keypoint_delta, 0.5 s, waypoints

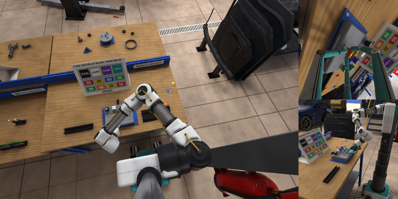R -263 1056 281, -14 74 66, -14 -67 73, 20, tips 0 -11 196, 19 4 198, -18 4 198. Base. Camera 1137, 0 91 41, 100 0 0

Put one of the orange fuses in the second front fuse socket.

R499490499506525474496477526t500477503i512514501m488514501 B500499500
